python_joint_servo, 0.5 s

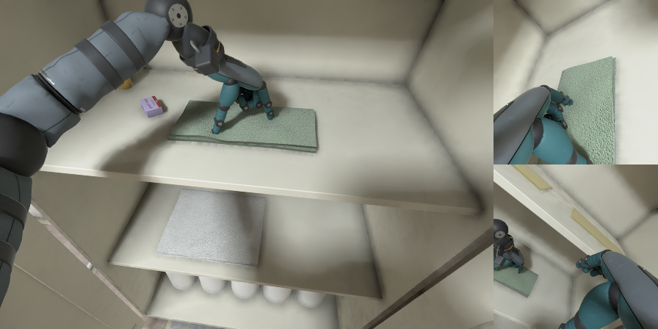R joints 169 16 -87 76 107 -109 62, 290 -35 1314, 32 -8 -94, 94 -6 33, 96, tips 15 -12 123, 21 106 124, 4 106 125, -13 107 122, -28 104 102. L joints 94 30 -73 70 98 -74 -18, 546 69 969, 0 0 -100, -53 85 0, 72, tips 15 13 123, 15 -105 124, 6 -44 75, -10 -40 66, -21 -39 60. Torso joints 619. Camera 134 11 1263, 70 9 -71, 13 -99 0
right.servo_j([2.957, 0.276, -1.527, 1.321, 1.870, -1.897, 1.087])
right.gripper.move(0.096)
right.move_thumb(0.015, -0.012, 0.123)
right.move_index(0.021, 0.106, 0.124)
right.move_middle(0.004, 0.106, 0.125)
right.move_ring(-0.013, 0.107, 0.122)
right.move_little(-0.028, 0.104, 0.102)
left.servo_j([1.643, 0.527, -1.275, 1.219, 1.713, -1.286, -0.322])
left.gripper.move(0.072)
left.move_thumb(0.015, 0.013, 0.123)
left.move_index(0.015, -0.105, 0.124)
left.move_middle(0.006, -0.044, 0.075)
left.move_ring(-0.010, -0.040, 0.066)
left.move_little(-0.021, -0.039, 0.060)
torso.move(0.619)

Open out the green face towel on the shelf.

right.servo_j([2.957, 0.275, -1.528, 1.319, 1.870, -1.897, 1.086])
left.servo_j([1.645, 0.524, -1.273, 1.214, 1.713, -1.295, -0.322])
left.move_thumb(0.015, 0.012, 0.123)
left.move_index(0.016, -0.106, 0.124)
left.move_middle(0.006, -0.043, 0.075)
left.move_little(-0.020, -0.038, 0.060)
